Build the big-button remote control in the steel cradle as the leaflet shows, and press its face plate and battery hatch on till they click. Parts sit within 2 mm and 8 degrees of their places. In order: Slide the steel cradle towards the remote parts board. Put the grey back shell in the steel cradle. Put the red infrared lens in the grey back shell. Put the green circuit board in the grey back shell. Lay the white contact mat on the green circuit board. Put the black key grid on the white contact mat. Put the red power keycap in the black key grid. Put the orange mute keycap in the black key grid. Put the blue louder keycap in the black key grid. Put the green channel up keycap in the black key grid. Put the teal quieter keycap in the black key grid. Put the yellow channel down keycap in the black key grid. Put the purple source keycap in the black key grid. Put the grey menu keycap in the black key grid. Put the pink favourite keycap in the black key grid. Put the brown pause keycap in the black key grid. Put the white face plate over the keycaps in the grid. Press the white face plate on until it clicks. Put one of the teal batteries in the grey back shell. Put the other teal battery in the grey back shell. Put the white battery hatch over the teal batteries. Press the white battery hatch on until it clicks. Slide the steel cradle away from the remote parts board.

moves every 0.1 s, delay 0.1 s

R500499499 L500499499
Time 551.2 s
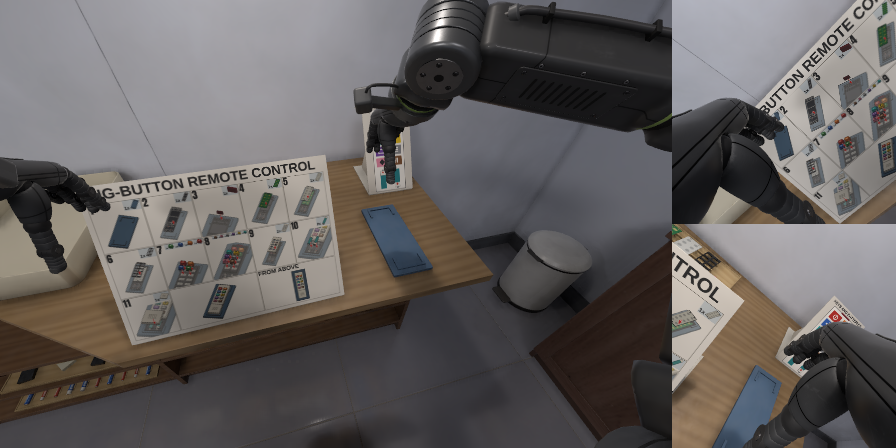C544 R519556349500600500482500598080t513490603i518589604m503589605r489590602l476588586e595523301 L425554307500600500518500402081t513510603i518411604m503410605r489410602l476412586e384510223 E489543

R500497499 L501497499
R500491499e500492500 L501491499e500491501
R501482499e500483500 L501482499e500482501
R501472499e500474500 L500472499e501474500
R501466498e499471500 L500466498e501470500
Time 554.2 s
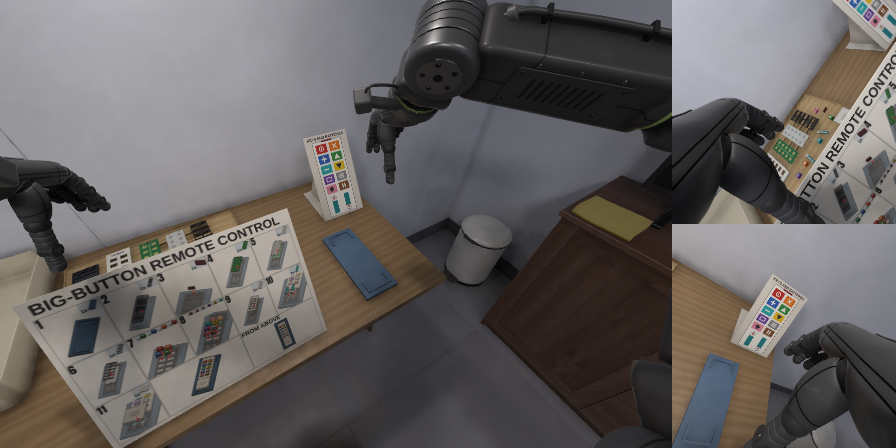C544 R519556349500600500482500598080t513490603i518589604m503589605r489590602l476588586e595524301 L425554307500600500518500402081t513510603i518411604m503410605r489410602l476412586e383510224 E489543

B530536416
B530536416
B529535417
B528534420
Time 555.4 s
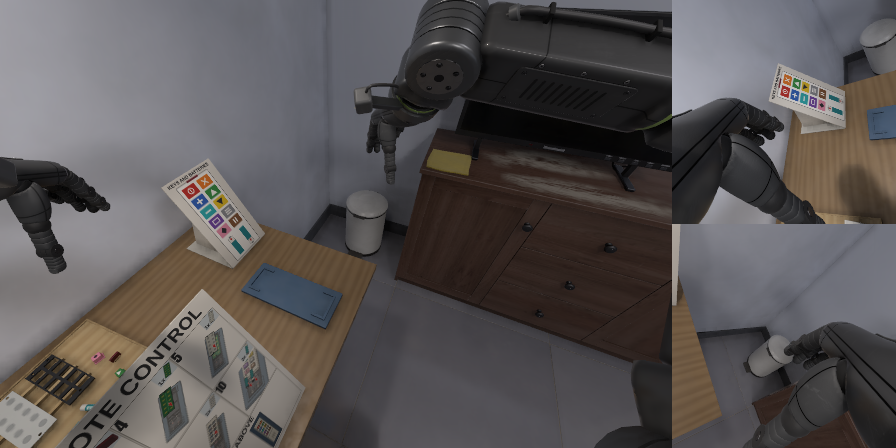C544 R520556349500600500482500598080t513490603i518589604m503589605r489590602l476588586e595523300 L425554307500600500518500402081t513510603i518411604m503410605r489410602l476412586e384510222 E489543

hold
hold
hold
hold
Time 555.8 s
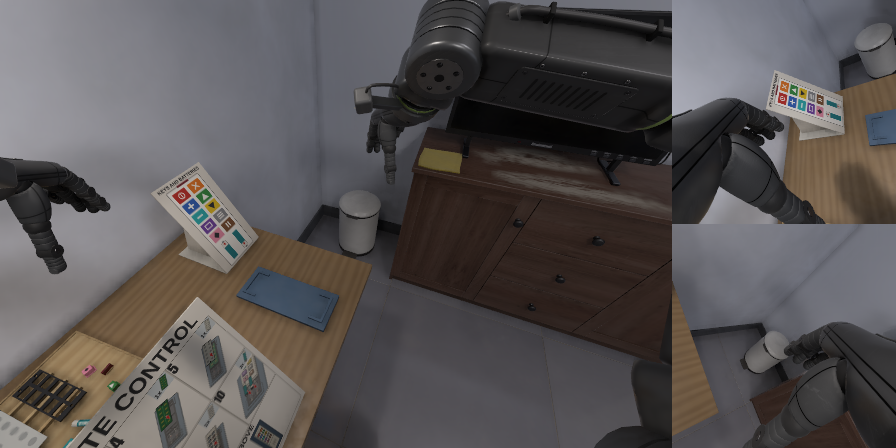C544 R519556349500600500482500598080t513490603i518589604m503589605r489590602l476588586e595523301 L425554307500600500518500402081t513510603i518411604m503410605r489410602l476412586e384511223 E489543

hold
hold
E510501
E534503
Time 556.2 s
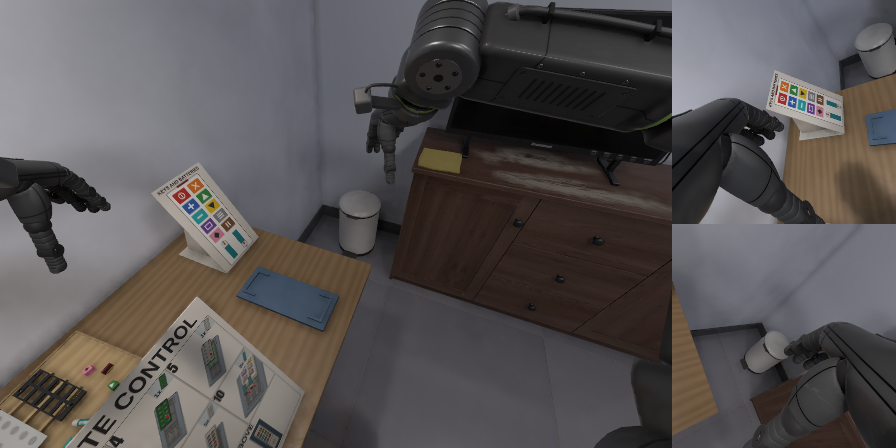C544 R519556349500600500482500598080t513490603i518589604m503589605r489590602l476588586e595523301 L425554307500600500518500402081t513510603i518411604m503410605r489410602l476412586e384510223 E489543

E567506
E601509
E628512
E644514
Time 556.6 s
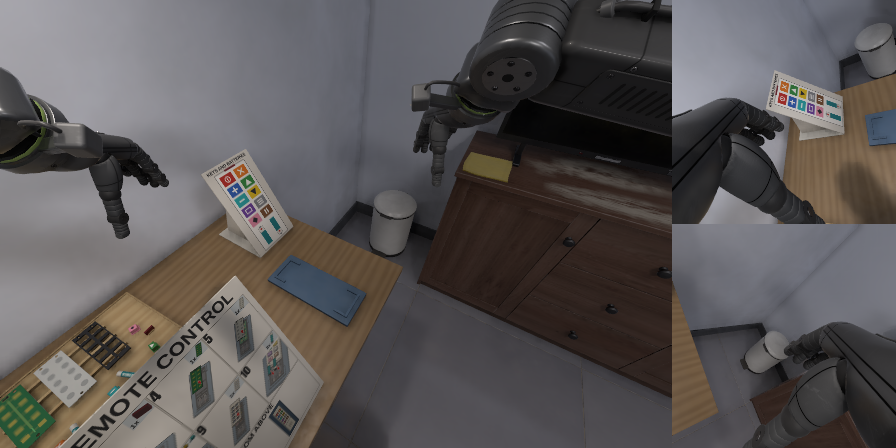C545 R544555343500600500503500600080t513490603i518589604m503589605r489590602l476588586e608523279 L443554322500600500497500400081t513510603i518411604m503410605r489410602l476412586e384510248 E502544

E648514
E638513
E616511
E584508
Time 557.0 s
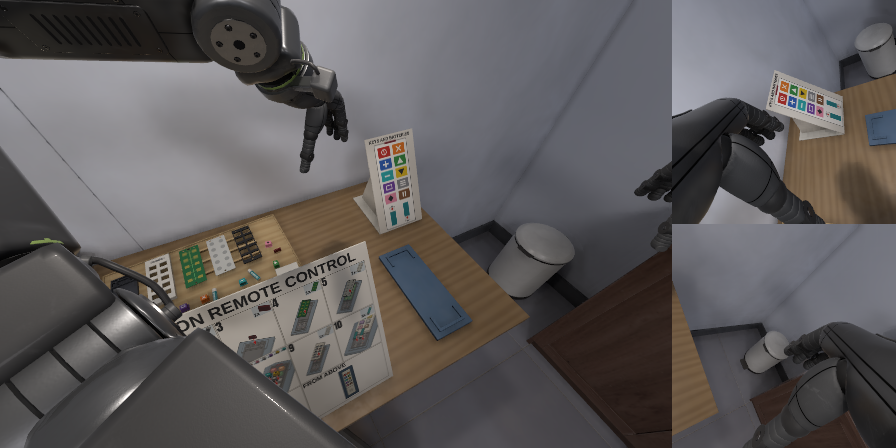C548 R600554299500600500559500581080t513490603i518589604m503589605r489590602l476588586e616522211 L504553339500600500441500419081t513510603i518411604m503410605r489410602l476412586e415509311 E536548

hold
hold
hold
hold
